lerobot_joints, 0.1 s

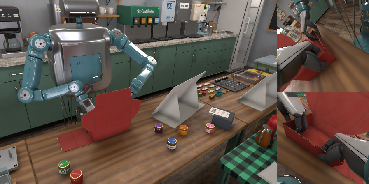R joints 14 25 -53 124 3 -79 64, 339 -44 46, -10 27 -96, 99 4 -9, 0, tips 14 39 123, 20 51 125, 4 52 124. L joints 46 43 -69 103 -102 55 135, 375 111 39, 0 0 -100, 2 100 0, 14, tips 16 -38 122, 21 -64 124, 4 -69 124. Torso joints 339. Base. Camera 1282 -382 706, -74 51 -44, 55 83 4
{"right_j1.pos": 14.1, "right_j2.pos": 25.3, "right_j3.pos": -52.9, "right_j4.pos": 124.3, "right_j5.pos": 2.5, "right_j6.pos": -79.0, "right_j7.pos": 63.7, "right_grip.pos": 0, "right_thumb_x.pos": 14.2, "right_thumb_y.pos": 38.9, "right_thumb_z.pos": 123.3, "right_index_x.pos": 20.3, "right_index_y.pos": 50.7, "right_index_z.pos": 124.8, "right_middle_x.pos": 3.8, "right_middle_y.pos": 51.5, "right_middle_z.pos": 124.4, "left_j1.pos": 46.1, "left_j2.pos": 43.3, "left_j3.pos": -68.7, "left_j4.pos": 103.5, "left_j5.pos": -101.8, "left_j6.pos": 54.7, "left_j7.pos": 134.8, "left_grip.pos": 14, "left_thumb_x.pos": 15.7, "left_thumb_y.pos": -37.8, "left_thumb_z.pos": 122.1, "left_index_x.pos": 21.0, "left_index_y.pos": -63.7, "left_index_z.pos": 124.0, "left_middle_x.pos": 4.1, "left_middle_y.pos": -69.1, "left_middle_z.pos": 124.1, "t1.pos": 339.3, "forward.pos": 0.0, "left.pos": 0.0, "turn_left.pos": 0.0}

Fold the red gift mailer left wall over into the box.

{"right_j1.pos": 13.9, "right_j2.pos": 25.3, "right_j3.pos": -53.1, "right_j4.pos": 123.5, "right_j5.pos": 2.7, "right_j6.pos": -78.5, "right_j7.pos": 63.6, "right_grip.pos": 0, "right_thumb_x.pos": 18.1, "right_thumb_y.pos": 65.9, "right_thumb_z.pos": 110.3, "right_index_x.pos": 19.3, "right_index_y.pos": 31.4, "right_index_z.pos": 115.7, "right_middle_x.pos": 3.9, "right_middle_y.pos": 47.5, "right_middle_z.pos": 122.5, "left_j1.pos": 46.2, "left_j2.pos": 43.0, "left_j3.pos": -68.7, "left_j4.pos": 103.3, "left_j5.pos": -101.8, "left_j6.pos": 54.7, "left_j7.pos": 134.8, "left_grip.pos": 0, "left_thumb_x.pos": 16.7, "left_thumb_y.pos": -50.8, "left_thumb_z.pos": 117.6, "left_index_x.pos": 21.0, "left_index_y.pos": -56.7, "left_index_z.pos": 122.0, "left_middle_x.pos": 4.1, "left_middle_y.pos": -65.0, "left_middle_z.pos": 123.1, "t1.pos": 339.0, "forward.pos": 0.1, "left.pos": -0.1, "turn_left.pos": 0.0}
